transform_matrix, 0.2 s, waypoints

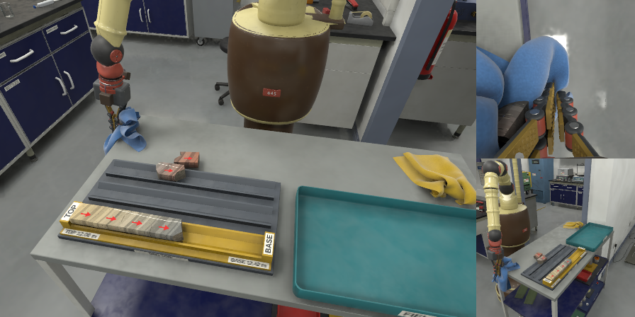R 390 -496 -9, 0 -16 -99, -2 -99 16, 2. Base. Camera 1110 5 583, -74 -9 -67, -15 99 3
matrix: 1.000 -0.019 -0.001 0.390 -0.019 -0.986 -0.164 -0.496 0.002 0.164 -0.987 -0.009; gripper: 0.002
base: 0.000 0.000 0.000

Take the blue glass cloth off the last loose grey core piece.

matrix: 1.000 -0.017 -0.008 0.387 -0.018 -0.985 -0.170 -0.495 -0.005 0.170 -0.985 -0.021; gripper: 0.000
